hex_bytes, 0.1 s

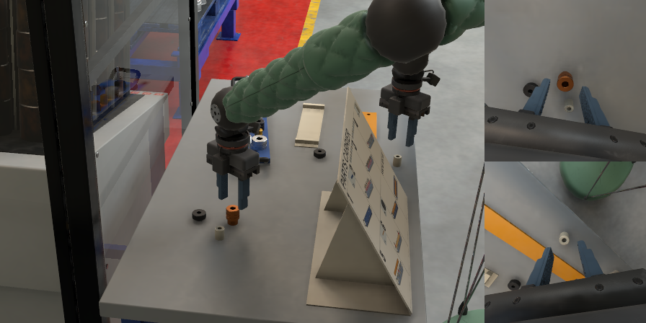R 387 863 1733, 1 100 0, 72 0 -70, 40. L -13 877 1469, 0 100 0, 71 0 -70, 49. Base. Camera 939, 0 47 88, 100 -1 0

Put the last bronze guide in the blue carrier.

800800800800800800A387FE7F98628008008008EF800800800
